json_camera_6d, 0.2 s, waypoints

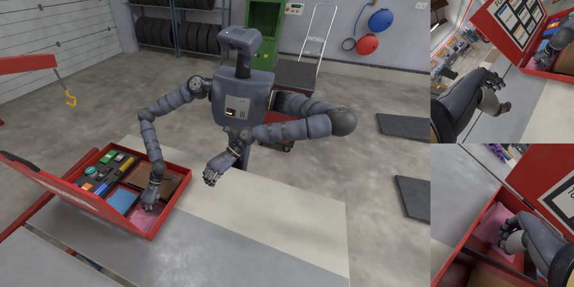R -317 336 1046, -4 79 61, -39 55 -74, 7, tips 15 37 123, 21 59 125, 4 59 125, -12 58 121, -27 59 110. L -8 141 833, -16 79 59, 83 -21 51, 39, tips 15 -20 124, 21 -74 125, 4 -74 126, -13 -74 122, -27 -77 109. Base. Camera 982, 1 -74 -67
{"right": {"position": [-0.317, 0.336, 1.046], "rotation": [0.921, 0.268, -0.283, -0.387, 0.552, -0.738], "gripper": 0.007, "thumb": [0.015, 0.037, 0.123], "index": [0.021, 0.059, 0.125], "middle": [0.004, 0.059, 0.125], "ring": [-0.012, 0.058, 0.121], "little": [-0.027, 0.059, 0.110]}, "left": {"position": [-0.008, 0.141, 0.833], "rotation": [-0.532, -0.572, 0.624, 0.831, -0.214, 0.514], "gripper": 0.039, "thumb": [0.015, -0.020, 0.124], "index": [0.021, -0.074, 0.125], "middle": [0.004, -0.074, 0.126], "ring": [-0.013, -0.074, 0.122], "little": [-0.027, -0.077, 0.109]}, "base": [0.000, 0.000, 0.000]}

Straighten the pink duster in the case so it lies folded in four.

{"right": {"position": [-0.320, 0.338, 1.043], "rotation": [0.921, 0.268, -0.283, -0.387, 0.552, -0.739], "gripper": 0.020, "thumb": [0.015, 0.030, 0.124], "index": [0.021, 0.064, 0.125], "middle": [0.004, 0.064, 0.126], "ring": [-0.013, 0.065, 0.122], "little": [-0.027, 0.065, 0.109]}, "left": {"position": [-0.007, 0.141, 0.833], "rotation": [-0.532, -0.572, 0.624, 0.831, -0.214, 0.513], "gripper": 0.039, "thumb": [0.015, -0.020, 0.124], "index": [0.021, -0.074, 0.125], "middle": [0.004, -0.074, 0.126], "ring": [-0.013, -0.075, 0.122], "little": [-0.027, -0.076, 0.109]}, "base": [0.000, 0.000, 0.000]}
